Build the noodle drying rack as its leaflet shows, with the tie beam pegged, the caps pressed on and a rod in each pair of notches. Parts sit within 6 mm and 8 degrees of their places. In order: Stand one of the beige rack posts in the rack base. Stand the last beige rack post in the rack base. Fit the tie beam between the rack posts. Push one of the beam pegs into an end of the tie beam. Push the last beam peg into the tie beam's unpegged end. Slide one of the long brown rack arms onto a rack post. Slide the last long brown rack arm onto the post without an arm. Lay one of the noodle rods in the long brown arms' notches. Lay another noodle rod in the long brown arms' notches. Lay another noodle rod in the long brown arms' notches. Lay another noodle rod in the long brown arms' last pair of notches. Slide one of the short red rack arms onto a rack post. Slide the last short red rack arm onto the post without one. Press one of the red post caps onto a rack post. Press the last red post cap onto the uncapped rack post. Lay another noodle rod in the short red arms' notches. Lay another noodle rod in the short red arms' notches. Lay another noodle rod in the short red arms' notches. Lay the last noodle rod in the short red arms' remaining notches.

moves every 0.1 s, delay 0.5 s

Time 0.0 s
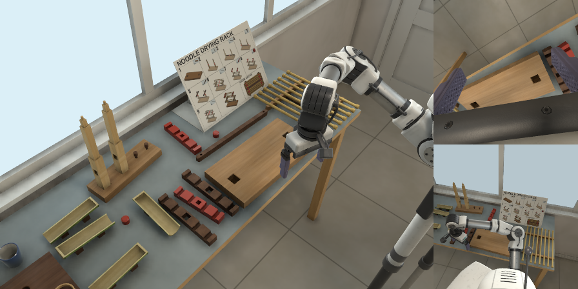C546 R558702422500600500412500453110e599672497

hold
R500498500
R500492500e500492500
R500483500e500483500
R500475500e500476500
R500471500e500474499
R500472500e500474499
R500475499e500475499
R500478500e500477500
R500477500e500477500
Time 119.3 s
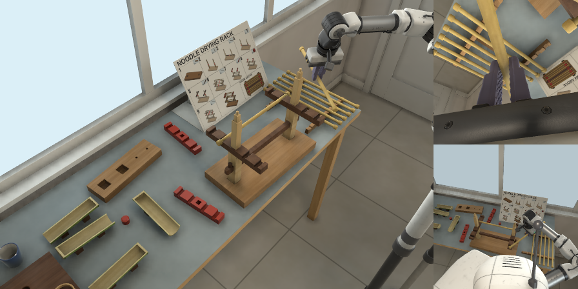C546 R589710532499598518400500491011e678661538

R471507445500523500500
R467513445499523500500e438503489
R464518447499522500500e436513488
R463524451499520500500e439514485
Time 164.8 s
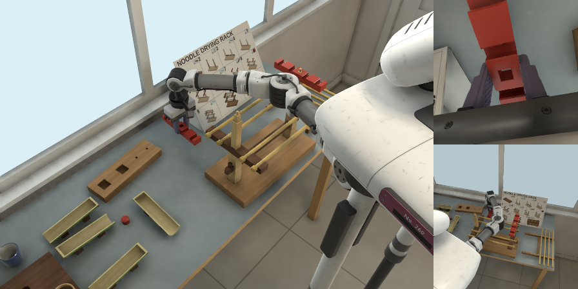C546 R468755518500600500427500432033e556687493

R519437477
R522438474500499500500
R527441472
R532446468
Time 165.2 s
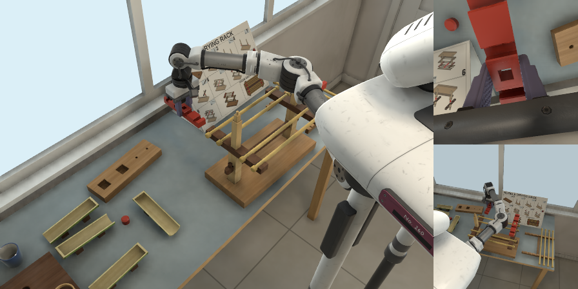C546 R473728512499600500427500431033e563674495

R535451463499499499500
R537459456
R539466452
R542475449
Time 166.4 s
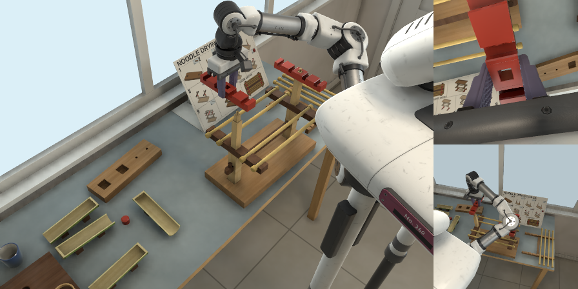C546 R511679469500600501429500430033e595650492

hold
hold
hold
hold
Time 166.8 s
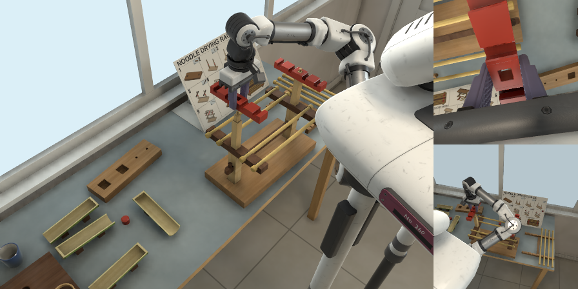C546 R516684464500600500429500429033e598653493

R500504500
R501508500
R501512500
R501513501
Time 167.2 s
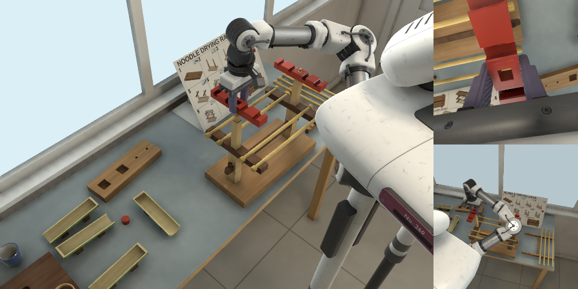C546 R516686464500600500429500429033e598653493

R500513501
R500511500
R500511500
R500511500
R500510500
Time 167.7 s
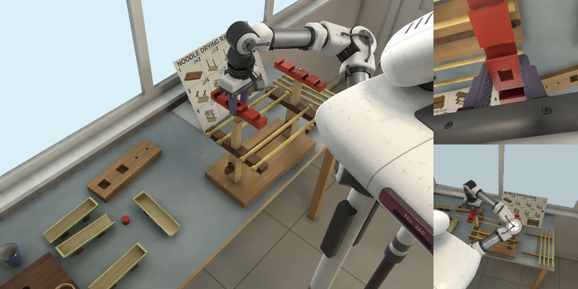C546 R516690464500600500429500429033e599655494

R500509500
R500506500
hold
hold
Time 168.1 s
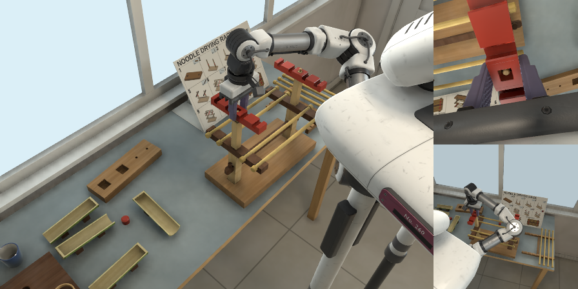C546 R516695464500600500429500429033e599657494

R500501500500500500515
hold
hold
hold
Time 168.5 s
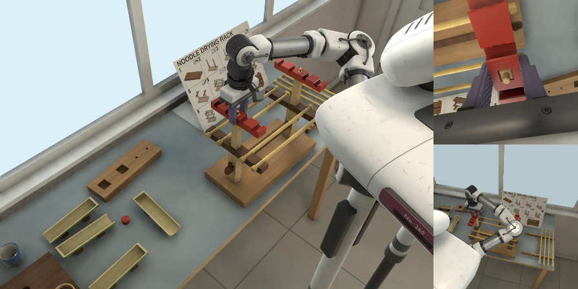C546 R516697464500600500429500429033e599658495

hold
hold
hold
hold
R500490500
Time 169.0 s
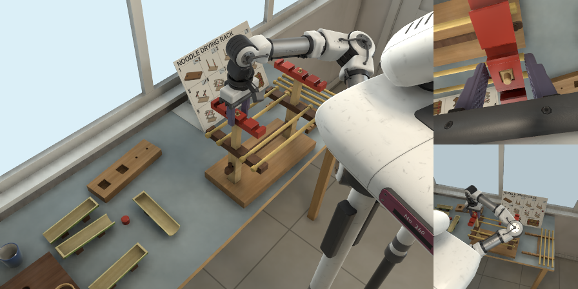C546 R516698464500600500429500429048e599658495

R499479500
R494471500
R487471500
R471478501
R457487502
R446498502500502499500
R443507502500505500500
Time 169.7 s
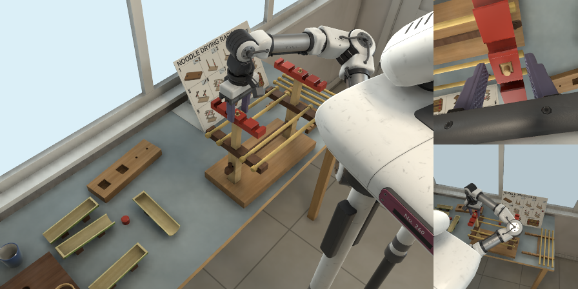C546 R515691464499600500429500429048e598655494

R450512502500512500500
R459514501499520500500
R465514500499527499500
R466516498498531499500
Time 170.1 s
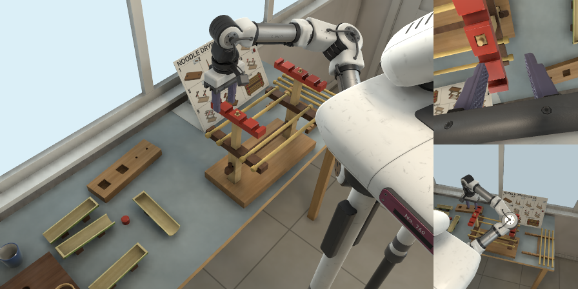C546 R500685465500600500429500430048e583650492

R468516497498533500500e476497491
R470515497498534500500
R472514496498534500500
R473515496497534501500
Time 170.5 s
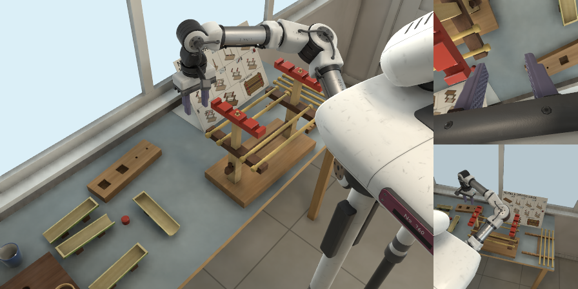C546 R483690465501600498414500449048e567650489

R474517495497534501500e482515499
R475517496498534501503e484518500
R476516494498534501500
R477516494498534502500
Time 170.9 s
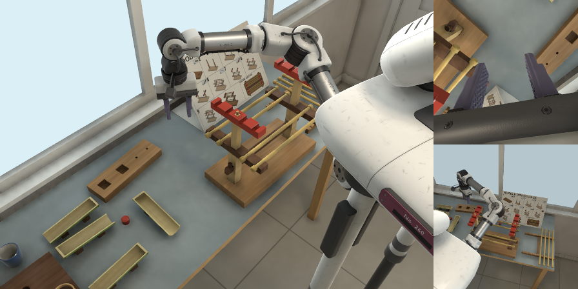C546 R470696464501600494400501493048e557649486

R477516493498534502496
R478517493498534502500
R478517492498534502500
R479517492498534503506
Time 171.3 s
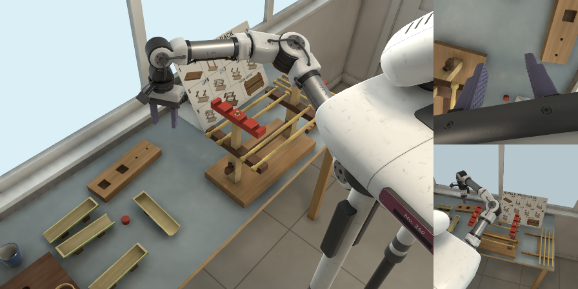C546 R460702462497600491408500540051e550655485

R481517493499534503500
R482517493499534503500
R482517493499534503500
R483518493499534503500
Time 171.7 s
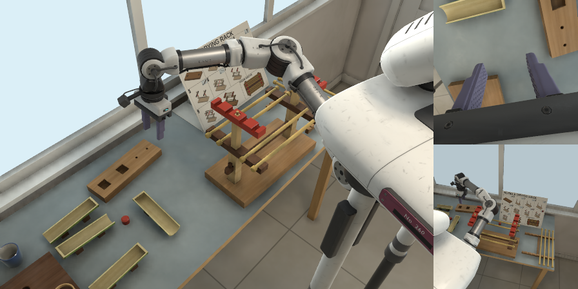C546 R451709459490599492436500577051e545656482

R484518492500534503500
R485518490501534503503
R485518488501534503500
R486519488501535503496
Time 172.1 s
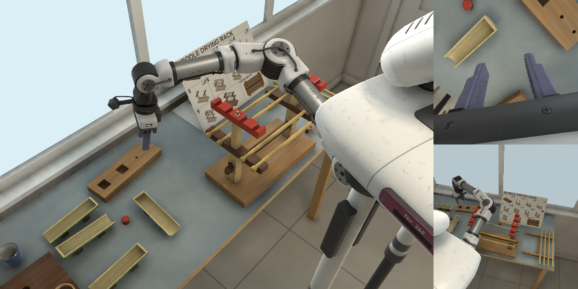C546 R444716456484599496478500598047e541656480

R487519488501535503500
R488518488501534502500
R489519487501534502500
R490520487502534502500
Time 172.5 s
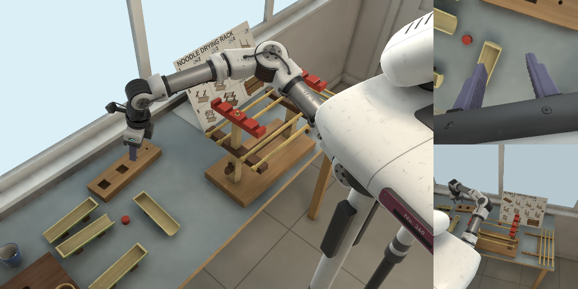C546 R437723452480598505525500597050e535655475

R491521486503534502500
R491521485503534502500
R492522483502534501500
R493522482502534501500
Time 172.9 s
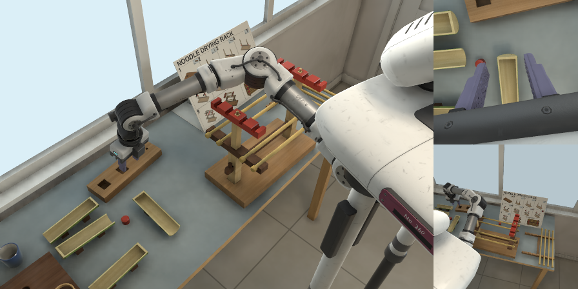C546 R433731447483597516567500574046e526656467

R493523482503534501500
R494524482503534501500
R496525480503534500500
R499525479503534499500
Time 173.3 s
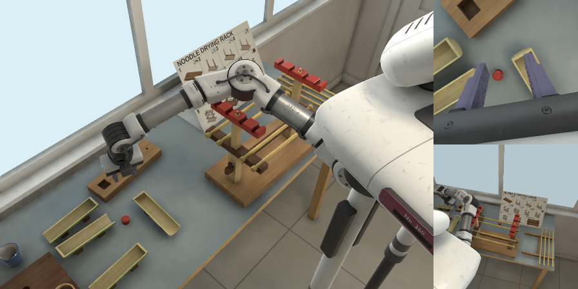C546 R429740441490596526593500536046e517660457

R500526479503531499500
R500526483502527500500
R500522489502520500500
R500516495501514500500
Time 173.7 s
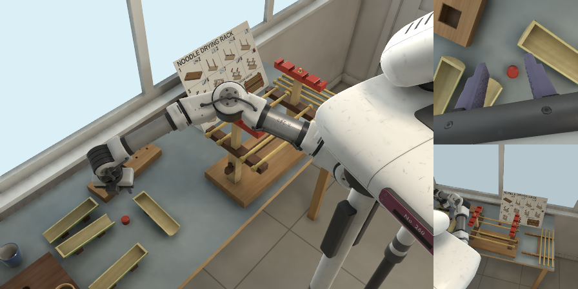C546 R427749434503595531599500489046e507669444

R500509499
R500504500500502500500
hold
hold
